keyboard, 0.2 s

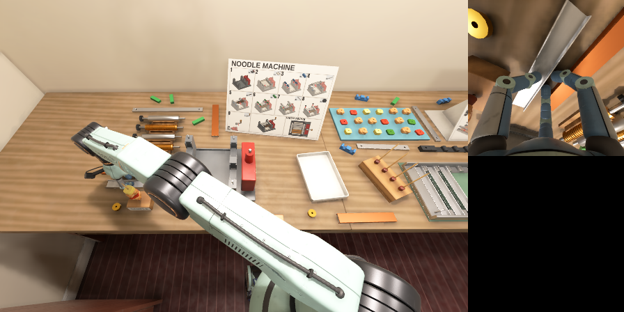R -396 683 332, 0 100 -1, -1 1 100, 19, tips 0 -17 146, 15 9 146, -15 9 147. Base. Head 0 57. Camera 696, 0 84 54, 100 0 0

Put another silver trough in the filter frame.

> thumb 0 -1 0
